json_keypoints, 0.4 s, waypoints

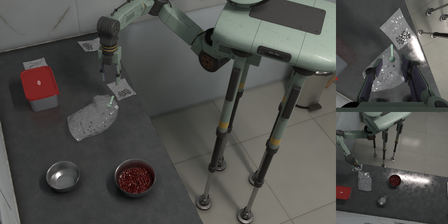R 593 287 130, -2 10 -99, -97 -24 0, 48. Camera -44 1352 1325, 22 -62 -75, -93 -38 4
{"arm": {"points": [595.6, 274.3, 249.5, 625.6, 294.6, 130.2, 559.8, 278.6, 130.1]}}

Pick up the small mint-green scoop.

{"arm": {"points": [594.8, 277.4, 209.5, 616.2, 295.8, 90.2, 567.6, 283.9, 90.1]}}
